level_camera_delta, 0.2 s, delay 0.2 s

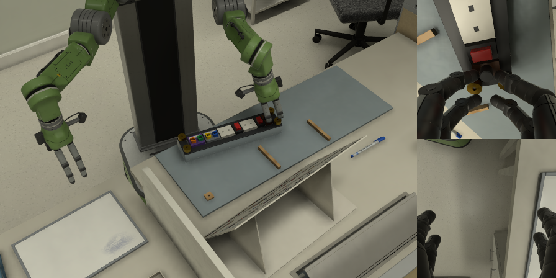R -421 1037 868, 0 100 0, 60 0 -80, 126, tips 18 -74 147, 18 74 147, -18 74 147, -18 -74 147. L 182 1052 1062, 26 97 4, -14 0 99, 19, tips 19 17 147, 18 -18 147, -18 -14 146, -18 13 146. Base. Camera 1129, -1 74 67, 100 2 0

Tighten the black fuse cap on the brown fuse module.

R500500500i500500500m500500500r500500500 L494499509500421500481t500497499i500505499m500501501r500498501 B500500500
